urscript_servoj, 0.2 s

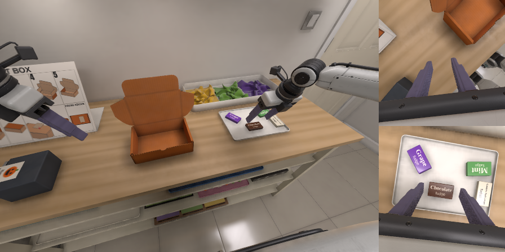R joints 100 71 -107 98 83 -65 28, 532 -417 916, 34 0 -94, 1 -100 0, 84. L joints 117 58 -107 102 108 -78 9, 484 252 1025, 14 -22 -97, -56 -82 10, 44. Torso joints 355. Base. Camera 149 -17 1326, 69 -15 -71, -22 -98 0
servoj([1.7523, 1.2467, -1.8596, 1.7053, 1.4514, -1.1337, 0.4831]) # right
rq_move(88) # right
servoj([2.0335, 1.0186, -1.8640, 1.7881, 1.8876, -1.3679, 0.1522]) # left
rq_move(167) # left
set_torso([0.355])
set_base([0.000, 0.000, 0.0000])

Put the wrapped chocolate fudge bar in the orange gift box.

servoj([1.7220, 1.2486, -1.8677, 1.7091, 1.4311, -1.1001, 0.4981]) # right
set_base([0.000, 0.000, -0.0001])
